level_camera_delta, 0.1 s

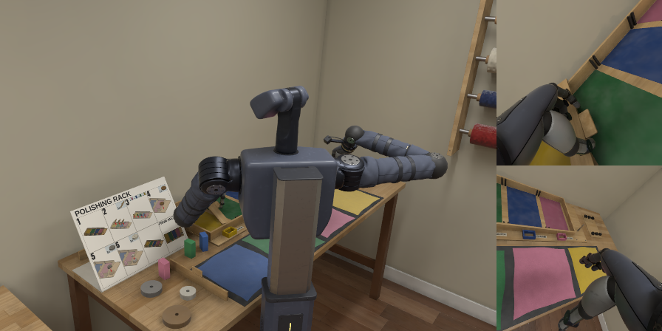R 404 722 1748, 0 100 0, -14 0 99, 96, tips 15 -12 123, 21 106 124, 4 106 125, -13 107 122, -28 104 102. L -113 959 1891, -8 99 12, 52 15 -84, 41, tips 15 -8 124, 15 -84 125, 6 -44 73, -10 -41 65, -21 -39 59. Base. Camera 1009, 1 38 93, 100 -4 0

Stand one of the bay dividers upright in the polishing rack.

R500500500 L499512500500500500495t500498500i500500500m500500501r500501501l500500500
